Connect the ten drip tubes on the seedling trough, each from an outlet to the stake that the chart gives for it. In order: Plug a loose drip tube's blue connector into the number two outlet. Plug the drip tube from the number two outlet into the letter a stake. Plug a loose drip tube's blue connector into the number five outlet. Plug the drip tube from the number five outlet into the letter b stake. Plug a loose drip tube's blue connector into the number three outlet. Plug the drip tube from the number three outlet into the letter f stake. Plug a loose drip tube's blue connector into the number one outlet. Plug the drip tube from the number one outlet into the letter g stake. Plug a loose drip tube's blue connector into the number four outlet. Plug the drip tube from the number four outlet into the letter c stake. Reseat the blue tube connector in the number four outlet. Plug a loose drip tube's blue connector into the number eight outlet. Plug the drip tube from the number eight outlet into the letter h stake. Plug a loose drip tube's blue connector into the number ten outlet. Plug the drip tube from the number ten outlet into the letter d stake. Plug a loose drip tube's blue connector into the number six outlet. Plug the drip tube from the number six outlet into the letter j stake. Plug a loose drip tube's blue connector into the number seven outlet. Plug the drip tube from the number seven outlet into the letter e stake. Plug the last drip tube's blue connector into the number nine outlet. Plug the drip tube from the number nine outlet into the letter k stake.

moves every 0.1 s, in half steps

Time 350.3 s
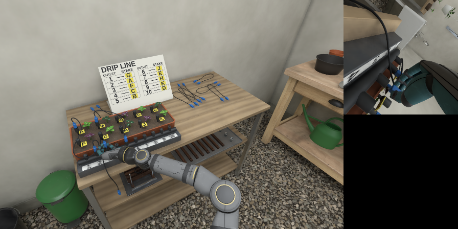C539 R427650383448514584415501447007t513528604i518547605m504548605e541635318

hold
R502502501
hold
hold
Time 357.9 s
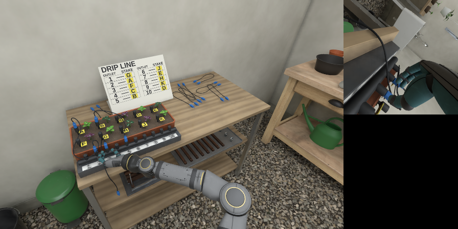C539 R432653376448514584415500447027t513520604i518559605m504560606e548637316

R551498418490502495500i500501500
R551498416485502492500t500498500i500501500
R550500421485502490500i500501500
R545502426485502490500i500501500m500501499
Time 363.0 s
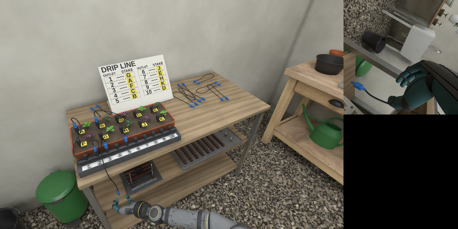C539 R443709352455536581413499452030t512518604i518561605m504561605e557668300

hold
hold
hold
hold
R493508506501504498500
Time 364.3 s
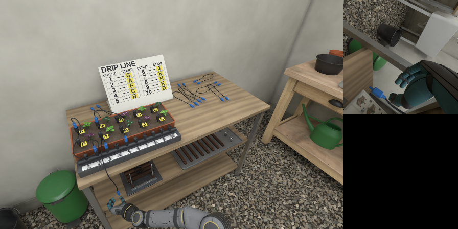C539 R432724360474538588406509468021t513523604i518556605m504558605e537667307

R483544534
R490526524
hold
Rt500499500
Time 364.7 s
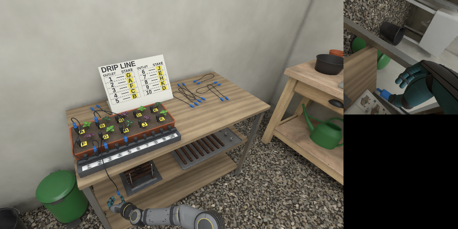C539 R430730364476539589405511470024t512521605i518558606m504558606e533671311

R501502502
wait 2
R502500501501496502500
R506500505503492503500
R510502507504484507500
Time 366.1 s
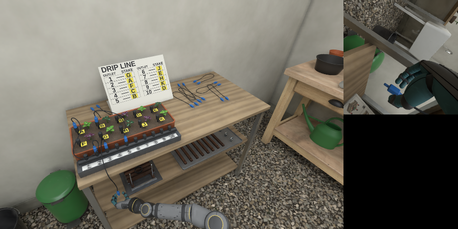C539 R432732369458531585411505454025t512520605i518558606m504558606e544687317

R497502505
hold
hold
hold
Rt500503500i500496500m500496500
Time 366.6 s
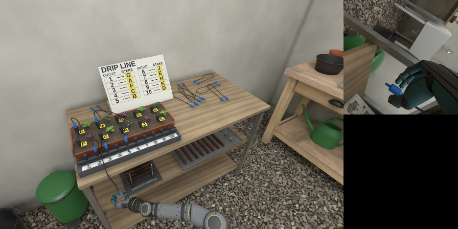C539 R431732370458531585411505454025t512520605i518558606m504558606e543688317

Rt500505500i500494500m500494500
Rt500505500i500493500m500494500
Rt500505500i500493500m500494500
Rt500505500i500493500m500494500
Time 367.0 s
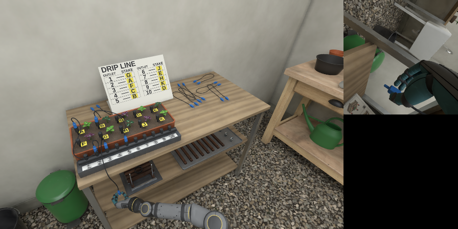C539 R431732370458531585411504454015t512525605i518552606m504552606e543688317

Rt500505500i500493499m500494499
Rt500500499i500493499m500498499
Rt501506498i500496498m500497498
Rt501512496i499494497m500496498
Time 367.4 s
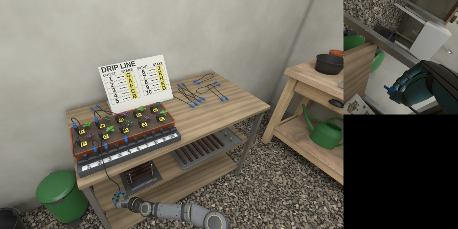C539 R431732370458531585411505454007t513527604i518544605m504549606e543688317

Rt501517494i499492496m500494497
Rt500512496i499495498
Rt501509497i500494498
Rt500495502i501502501m500502502
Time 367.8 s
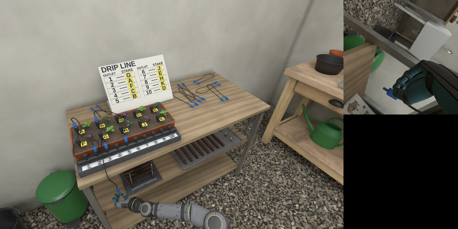C539 R431732370458531585411504454000t512535602i517542604m504543603e543688317

Rt500499502i501500501m500499502
hold
Rt500503501m500497501
Rt501504500
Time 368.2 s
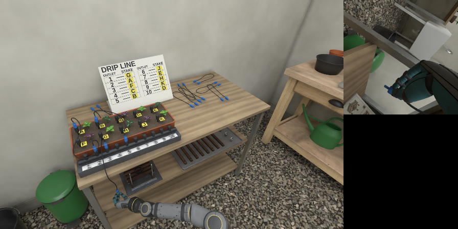C539 R431732370458531585411504454000t512533604i518543605m504543605e543688317

Rt501505498i499496499m500498499
Rt502512496i499491497m500496498
Rt502516493i498488495m500494497
Rt502511496i499493497m500498499
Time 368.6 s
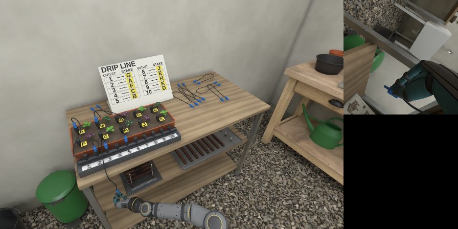C539 R431732370458531585411504454000t512537604i518542605m503541605e543688317

Rt501497499i500504500m500508500
Rt501486501i501510500m499517502
Rt501483501i500516501m500513501
Ri500514500m500511500
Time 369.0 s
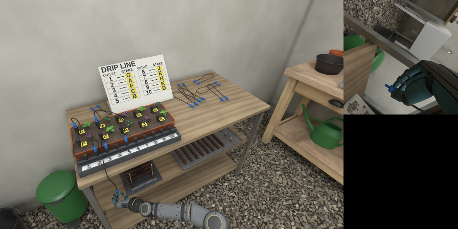C539 R431732370458531585411504454012t512527604i518550605m503553606e543688317

hold
hold
Rt500499500
hold
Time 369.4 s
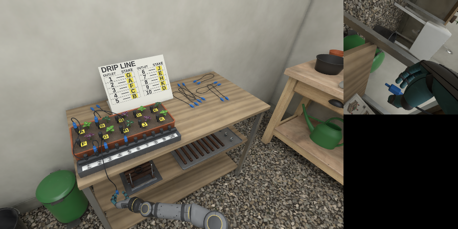C539 R431732370458531585411504454026t513520604i518559605m503558605e543688317

hold
hold
hold
R497500503500506500500
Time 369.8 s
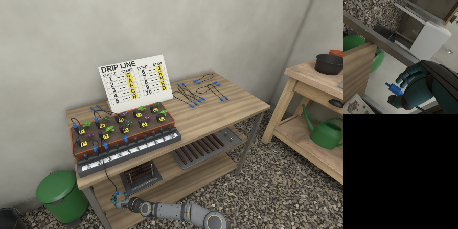C539 R431732370458531585411504454026t513520604i518559605m503558605e543688317

R493500504499512498500t500501500i500499500
R488500508499518498500
R486500508499520496500
R486502508499522498500
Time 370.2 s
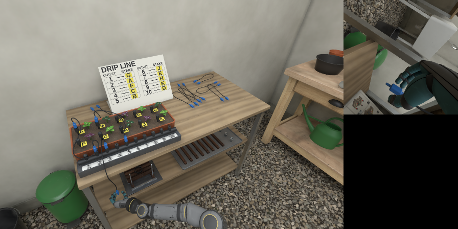C539 R430733371464532588408505461025t513520604i518558605m503558605e539684317

R488500508499522498500
R491500505499516498500
hold
hold
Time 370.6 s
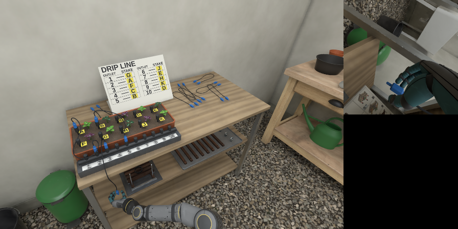C539 R429733372473532591405506470025t513520604i518558605m503558605e534680316

hold
hold
Rt500503500i500498500m501497500
Rt500505500i500495500m501495500
Rt500505500m500495500
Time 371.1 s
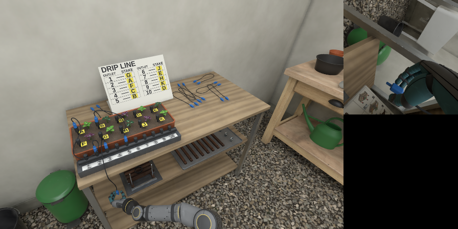C539 R429733372473532591405506470019t513524604i518555605m504555605e533680316

Rt500504500i500495500m500495500
Rt500504500i500495500m500495500
Rt500504500i500495500m500495500
Rt500504500i500495500m500495500
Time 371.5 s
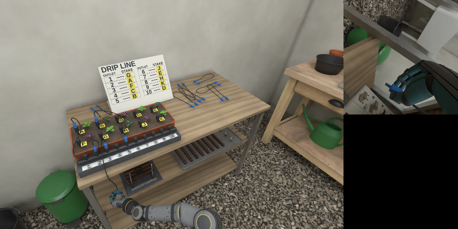C539 R429733372473532591405506470011t513527605i518550606m504550606e533680316

Rt500501500i500499500m500499500
Rt500507498i500496499m500499499
Rt501514495i499493497m500497498
Rt502518493i499490495m500495497
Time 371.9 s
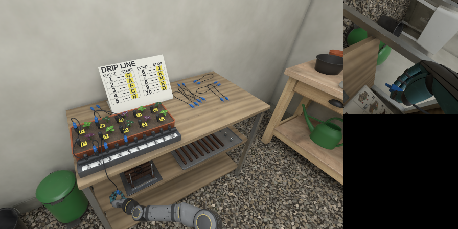C539 R429733372473532591405506470008t513529604i518549606m503550605e533680316

Rt502516494m500494497
Ri499488496m500493498
hold
hold
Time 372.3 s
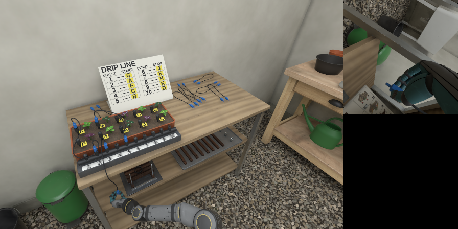C539 R429733372473532591405506470008t513529604i517549605m503549606e533680316

hold
hold
R509492489
R520484477
R536472458501502502500
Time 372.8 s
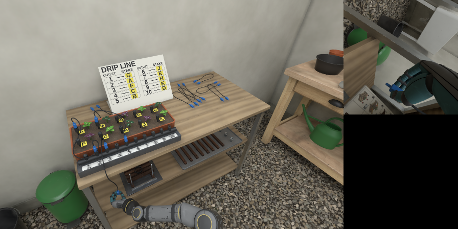C539 R430732371473532591405506470008t513528604i517549606m503548606e534679316

R546460445501502504500t501516494m501495497
R552440443
R549416448501502504500e553434441
R542394465501502504500
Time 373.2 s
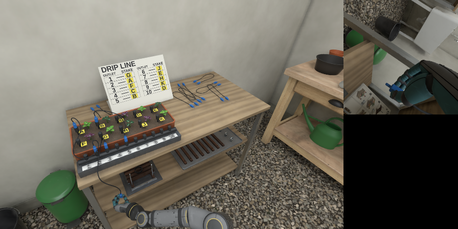C539 R437724363474531591405505471008t513528604i517549606m504549605e542671309

R532380480
R525372493501500504500
R520370498503500503500
R521368500503502503500
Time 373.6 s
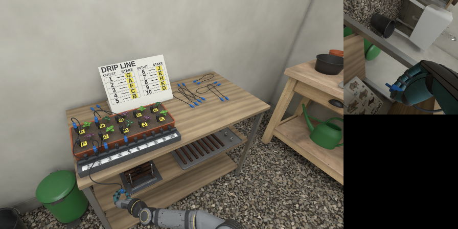C539 R441708361474531591404503471008t513529604i517549606m504549605e546660297

R521366502503502503500
R520364503501502504500
R516366504t500516495
R513374502501500504500
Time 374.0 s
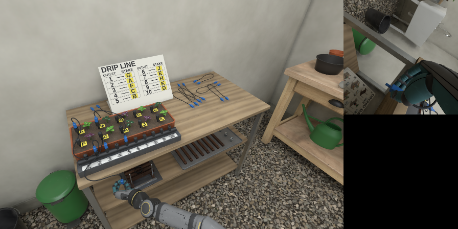C539 R444686361474529592404502472008t513529604i517549606m504549605e545651284

R511386503
R509406502501502504500
R507426502
R504454501
